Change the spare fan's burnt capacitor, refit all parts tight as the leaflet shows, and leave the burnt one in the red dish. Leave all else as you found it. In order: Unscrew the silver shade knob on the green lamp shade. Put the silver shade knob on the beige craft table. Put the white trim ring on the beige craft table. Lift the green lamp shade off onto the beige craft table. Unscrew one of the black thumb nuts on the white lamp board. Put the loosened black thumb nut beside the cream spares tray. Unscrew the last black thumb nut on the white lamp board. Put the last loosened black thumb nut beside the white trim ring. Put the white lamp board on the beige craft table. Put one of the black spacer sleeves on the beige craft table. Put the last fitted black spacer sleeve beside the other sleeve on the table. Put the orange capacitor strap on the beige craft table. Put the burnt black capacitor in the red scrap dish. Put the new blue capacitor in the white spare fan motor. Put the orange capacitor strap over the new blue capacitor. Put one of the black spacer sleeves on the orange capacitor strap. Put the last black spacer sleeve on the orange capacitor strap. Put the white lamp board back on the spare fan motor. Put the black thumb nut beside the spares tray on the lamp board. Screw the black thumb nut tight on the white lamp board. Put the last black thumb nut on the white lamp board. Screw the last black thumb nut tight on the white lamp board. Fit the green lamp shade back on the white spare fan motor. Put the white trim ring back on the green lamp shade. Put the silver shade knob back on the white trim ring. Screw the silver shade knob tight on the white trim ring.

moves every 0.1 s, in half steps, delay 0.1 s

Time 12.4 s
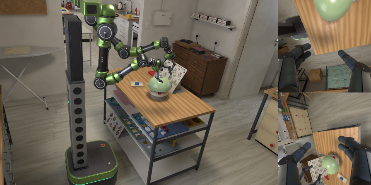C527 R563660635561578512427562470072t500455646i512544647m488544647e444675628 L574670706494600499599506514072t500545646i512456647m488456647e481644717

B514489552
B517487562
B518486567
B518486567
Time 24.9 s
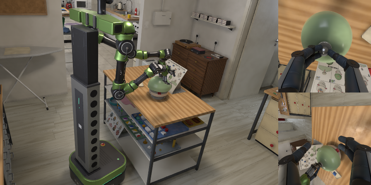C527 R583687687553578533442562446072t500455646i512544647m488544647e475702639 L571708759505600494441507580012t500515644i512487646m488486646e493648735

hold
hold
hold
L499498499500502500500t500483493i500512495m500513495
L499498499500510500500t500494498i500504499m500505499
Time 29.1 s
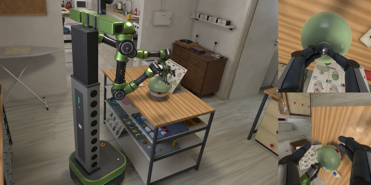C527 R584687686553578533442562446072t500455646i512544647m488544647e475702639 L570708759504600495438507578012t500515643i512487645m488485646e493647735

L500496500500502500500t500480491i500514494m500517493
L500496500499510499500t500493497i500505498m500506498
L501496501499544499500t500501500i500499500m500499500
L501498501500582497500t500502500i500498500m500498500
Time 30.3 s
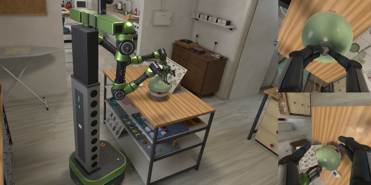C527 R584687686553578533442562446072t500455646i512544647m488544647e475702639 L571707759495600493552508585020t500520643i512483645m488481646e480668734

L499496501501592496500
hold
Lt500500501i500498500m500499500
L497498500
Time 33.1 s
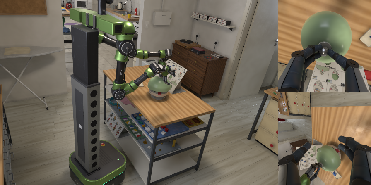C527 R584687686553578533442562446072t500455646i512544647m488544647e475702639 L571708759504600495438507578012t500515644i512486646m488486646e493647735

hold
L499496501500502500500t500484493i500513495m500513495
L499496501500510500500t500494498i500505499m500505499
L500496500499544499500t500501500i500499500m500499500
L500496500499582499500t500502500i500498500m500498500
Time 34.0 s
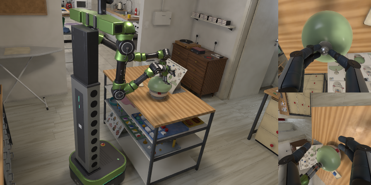C527 R584687687553578533442562446072t500455646i512544647m488544647e475702639 L571707759501600492483508598020t500519645i512482647m488482646e488658734

L496498501501632499500
L497498503501630499500
L499498501500630497500
L500498500501624496500i500498500
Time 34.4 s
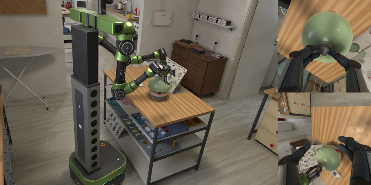C527 R584687686553578533442562446072t500455646i512544647m488544647e475702639 L571707759495600493552508585022t500520645i512481647m488480646e480668734

L499496501501592496500t500501500m500499500
hold
Lt500502500i500499500m500498500
Lt500502501i500499500
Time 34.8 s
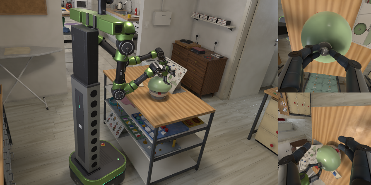C527 R584687687553578533442562446072t500455646i512544647m488544647e475702639 L571707759494600497589507545023t500520645i512480647m488480646e477672736

L497500500
Li500499500
Lt500496500i500504500m500503500
Lt500495500i500505500m500504500
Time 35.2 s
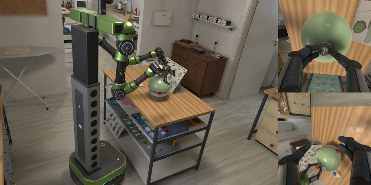C527 R584687686553578533442562446072t500455646i512544647m488544647e475702639 L571707759494600497590507543026t500522646i512479647m488478646e476672736

L497498500500498500500t500495500i500505500
Lt500495500i500505500m500504500
L496498499500496500500m500504500
L494498500500496500500t500500499i500501500m500504500
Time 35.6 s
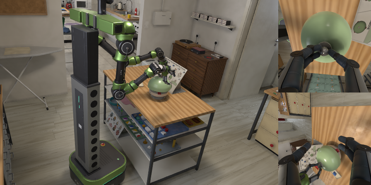C527 R584687686553578533442562446072t500455646i512544647m488544647e475702639 L571707759494600497590507543017t500517646i512484647m488482646e476672736

L494498500500486500500t500490496i500508497m500506498
L496498501500448500500t500480491i500515494m500513495
L496498501500402500500t500479490m500514494
L494498500500364500500t500481492m500513495
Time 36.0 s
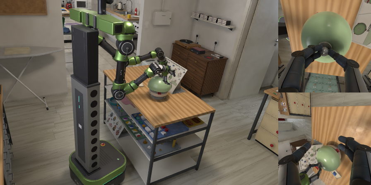C527 R584687686553578533442562446072t500455646i512544647m488544647e475702639 L571707759494600496586507551014t500516645i512486646m488484646e477672736

L494498500500346500500t500481491i500514494m500514494
L494496500500340500500t500481492
L496496499503338500500i500513495
L496496499503336500500
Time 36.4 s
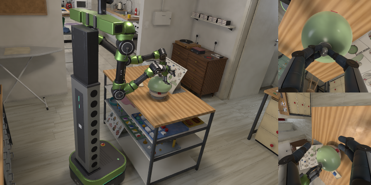C527 R584687687553578533442562446072t500455646i512544647m488544647e475702639 L571707759498600491527509596012t500515645i512487646m488484646e482665734

L496496499503344503500
L494496500503384503500
hold
hold
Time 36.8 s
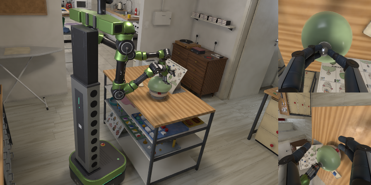C527 R583687687553578533442562446072t500455646i512544647m488544647e475702639 L570707759504600493448508585012t500515645i512486646m488485646e492650735

L499496501500490500500
hold
hold
hold
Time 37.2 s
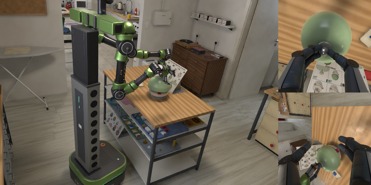C527 R584687686553578533442562446072t500455646i512544647m488544647e475702639 L570707759504600495438507578012t500515645i512486646m488484646e493647735

L499498501500502500500t500487494i500510496m500510496
L499498501500510500500t500495499i500504499m500503499
L500498500499544499500t500501500i500499500m500499500
L501498501499580499500t500502500i500498500m500498500
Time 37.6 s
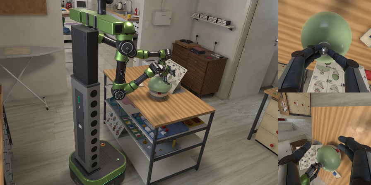C527 R584687686553578533442562446072t500455646i512544647m488544647e475702639 L570707759504600494440507579014t500516645i512485647m488484646e493647735

L501498501500610497500t500503500i500497500m500497500
L499498501501624499500t500503500i500496500m500496500
L497496500501630499500m500498500
L497496500503632500500m500499500
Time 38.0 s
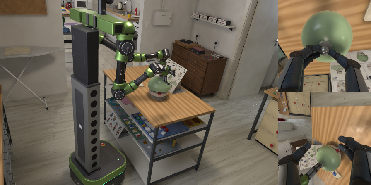C527 R584687687553578533442562446072t500455646i512544647m488544647e475702639 L571707759501600492492508599022t500520645i512482647m488480646e488658734

L496496501503632497500t500502500i500497500m500499500
L497498503503630497500
L499498501503630497500
L499498501501624499500t500501500m500499500
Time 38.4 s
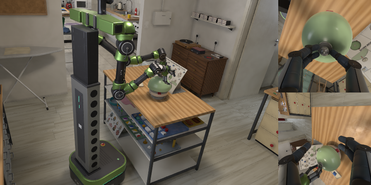C527 R584687686553578533442562446072t500455646i512544647m488544647e475702639 L571707759495600494559508580025t500522645i512479647m488479646e480668734

L499498501500592497500
hold
L499498501500522497500
L497498500
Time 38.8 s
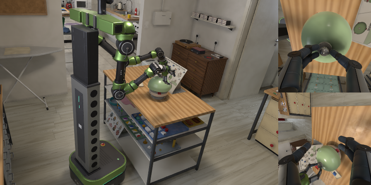C527 R584687687553578533442562446072t500455646i512544647m488544647e475702639 L571707759494600497589507544027t500523645i512478647m488479646e477672736

hold
hold
Lt500496500i500505500m500503500
L496498501500498500500t500495500m500504500
L496498501500496500500i500505500
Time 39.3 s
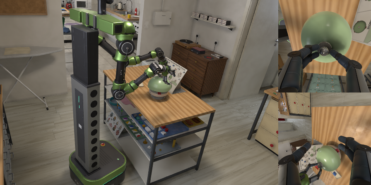C527 R584687686553578533442562446072t500455646i512544647m488544647e475702639 L571707759494600497590507543026t500522645i512479647m488479646e476672736

Lt500495500i500505500m500504500
L497498500500496500500m500504500
L497498500500488500500t500499500i500501500m500499500
L494498500500448500500t500489495i500509496m500508497
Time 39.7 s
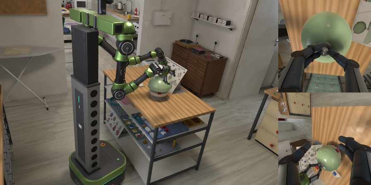C527 R584687686553578533442562446072t500455646i512544647m488544647e475702639 L571707759494600497589507544017t500517646i512484647m488483647e476672736

L494500500500400500500t500479490i500516493m500516494
L494498500500364500500t500479489i500516493m500517493
L494496500500346500500t500480490i500513494
L496496499501340499500t500480490i500514494
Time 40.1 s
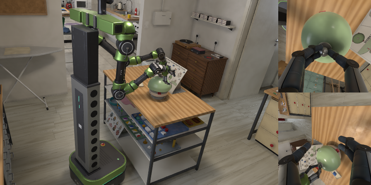C527 R584687687553578533442562446072t500455646i512544647m488544647e475702639 L571707759495600494564508576012t500515644i512488646m488484646e479670735

L496496499503336500500t500479490m500517493
L496496499503336500500i500515494m500518493
L497496500501344501500
L497496500503386503500
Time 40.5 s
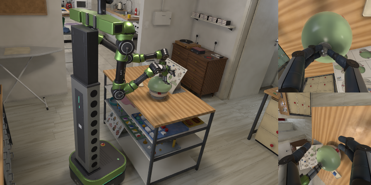C527 R583687687553578533442562446072t500455646i512544647m488544647e475702639 L570707759502600491483509598012t500515644i512488645m488484646e487659734

L499496501503432503500
hold
hold
hold
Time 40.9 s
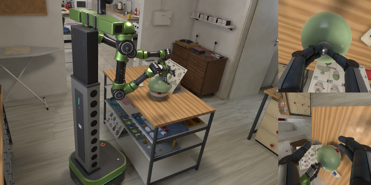C527 R583687686553578533442562446072t500455646i512544647m488544647e475702639 L570707759504600494438507579012t500515644i512488645m488484646e493647735

hold
L500496503500502500500t500484493i500511496m500513495
L500496503500510497500t500495498i500504499m500505499
L500496503500544497500t500501500i500499500m500499500
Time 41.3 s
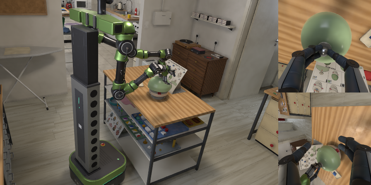C527 R583687686553578533442562446072t500455646i512544647m488544647e475702639 L570707759504600494437507578012t500515644i512487646m488484646e493647735

L503496503500580497500t500502500i500498500m500498500
L503498503500610500500t500502500i500497500m500497500
L500498503501626499500t500502500i500497500m500496500
L499498501503630500500i500498499m500498500
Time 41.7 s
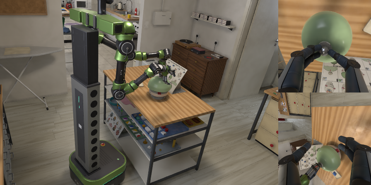C527 R584687686553578533442562446072t500455646i512544647m488544647e475702639 L571707759503600492466508594018t500518645i512484646m488482646e489655734

L496498501501632499500
L496496501501630499500
L496496501501630499500
L497498500503630497500t500502500i500497501m500499500
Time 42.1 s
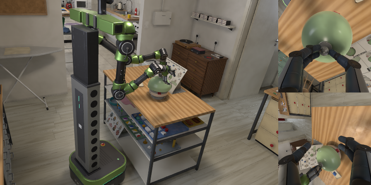C527 R584687686553578533442562446072t500455646i512544647m488544647e475702639 L571707759497600492536508593021t500520645i512482645m488480646e482666734

L500498500503624497500
L500498500501592496500i500497501
Lt500502500m500499500
hold
